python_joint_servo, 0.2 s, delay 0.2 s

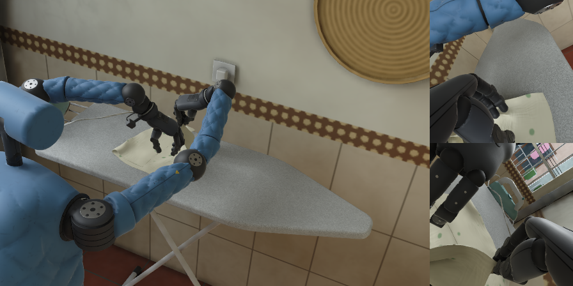R joints 107 24 -56 39 112 -94 -84, 710 -189 977, 22 24 -95, -21 96 20, 0, tips 16 42 123, 24 51 125, 6 47 124, -13 47 121. L joints 125 -10 -92 64 99 -59 10, 563 -208 958, 9 5 -99, -41 91 1, 29, tips 16 -24 124, 26 -69 125, 6 -70 124, -15 -70 121. Torso joints 177. Camera -645 -861 1930, 77 31 -56, 42 -91 7
right.servo_j([1.867, 0.414, -0.984, 0.686, 1.947, -1.637, -1.457])
right.gripper.move(0.000)
right.move_thumb(0.016, 0.042, 0.123)
right.move_index(0.024, 0.051, 0.125)
right.move_middle(0.006, 0.047, 0.124)
right.move_ring(-0.013, 0.047, 0.121)
left.servo_j([2.190, -0.182, -1.606, 1.115, 1.726, -1.023, 0.167])
left.gripper.move(0.029)
left.move_thumb(0.016, -0.024, 0.124)
left.move_index(0.026, -0.069, 0.125)
left.move_middle(0.006, -0.070, 0.124)
left.move_ring(-0.015, -0.070, 0.121)
torso.move(0.177)

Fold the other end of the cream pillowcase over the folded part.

right.servo_j([1.866, 0.419, -0.981, 0.707, 1.949, -1.631, -1.442])
right.move_thumb(0.020, 0.071, 0.110)
right.move_index(0.022, 0.032, 0.116)
right.move_middle(0.006, 0.038, 0.120)
left.servo_j([2.194, -0.209, -1.607, 1.083, 1.729, -1.021, 0.162])
left.move_thumb(0.017, -0.024, 0.124)
left.move_index(0.025, -0.069, 0.125)
left.move_ring(-0.014, -0.069, 0.121)
torso.move(0.174)
